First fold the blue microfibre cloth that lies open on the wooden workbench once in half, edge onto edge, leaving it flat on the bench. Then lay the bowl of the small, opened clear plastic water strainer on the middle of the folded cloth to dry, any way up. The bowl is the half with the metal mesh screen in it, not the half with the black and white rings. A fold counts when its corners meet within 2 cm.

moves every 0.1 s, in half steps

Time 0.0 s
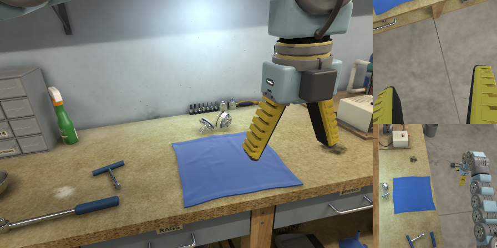C526 R535551324500600500598500518092e479482320

hold
B500499501
B500498505
B500495511
B500492516
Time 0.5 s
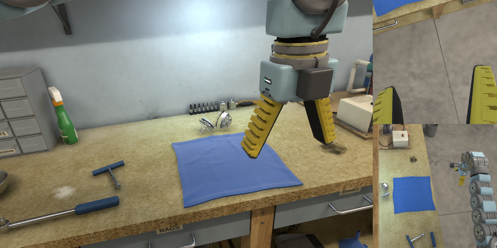C526 R535551326500600500598500519092e478482322

B500490521
B500487526
B499484531
B498481536
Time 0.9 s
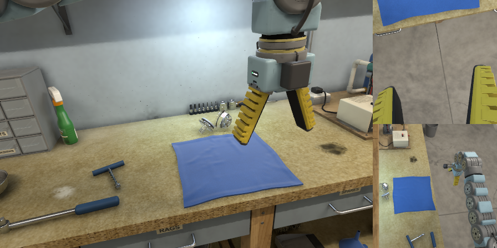C526 R533551338500600500596500528092e477482329

B498478541
B497474545
B495471550
B494467554
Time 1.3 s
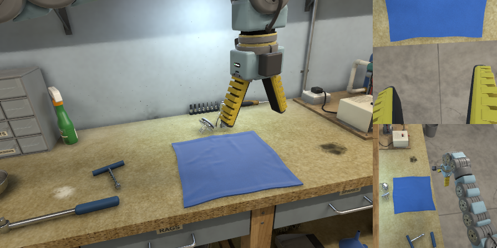C526 R529551357500600500591500541092e474482341

B492463557
B489460561
B486457565
B482454568
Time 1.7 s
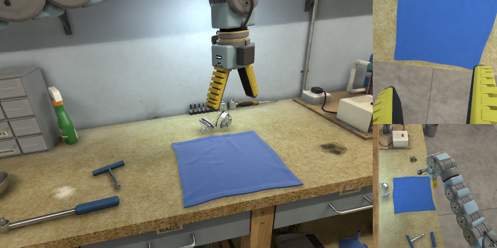C526 R522551381500600500582500557092e472482354

B478451571
B474449574
B469447576
B464446578
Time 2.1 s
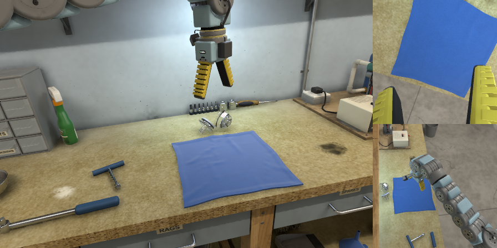C526 R514551403500600500567500574092e471482365

B460446580
B455448581
B450449582
B446451583
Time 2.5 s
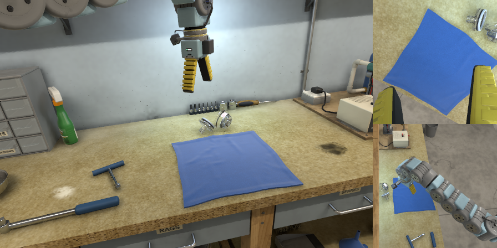C526 R504551418500600500547500588092e471482371

B442454584
B440458584
B437462584
B436466583
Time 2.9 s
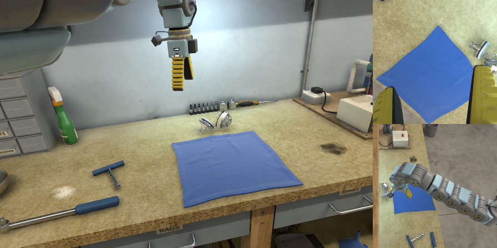C526 R492551423500600500522500597092e473482370

B435471582
B435477581
B437482580
B439486578
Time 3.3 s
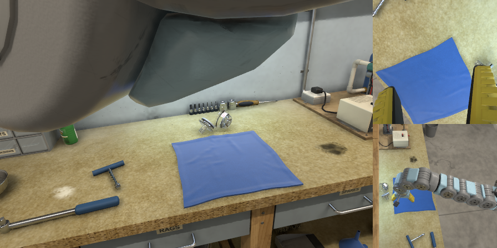C526 R482551418500600500497500600092e477482361

B441490575
B444494573
B447498571
B451501568
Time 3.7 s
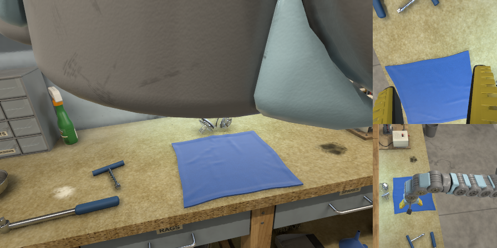C526 R474551404500600500475500597092e482482347

B456503564
B460504560
B464506557
B469507553
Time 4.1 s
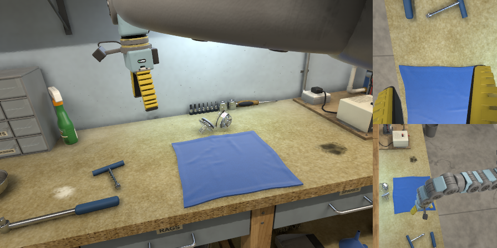C526 R469551387500600500457500590092e487482332

B473507549
B476507544
B479507540
B483507535
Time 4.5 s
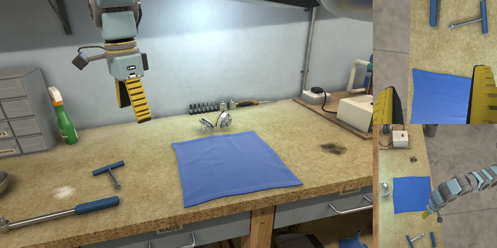C526 R465551371500600500445500583092e491482319

B486506531
B489505526
B492504520
B494503515
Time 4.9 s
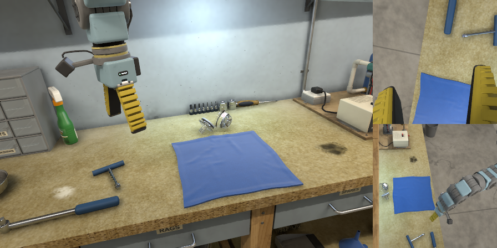C526 R463551360500600500438500579092e493482311

B496502510
hold
hold
R502504506500508500500
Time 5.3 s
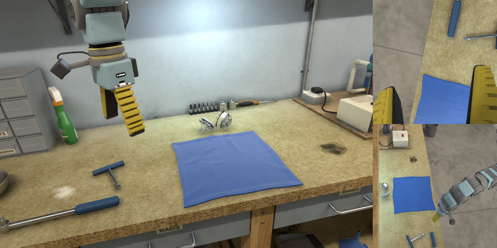C526 R463551358500600500437500578092e493482309

R504508511500516500497
R506510515500518500500
R506512515500520500500
R509512516500524500500
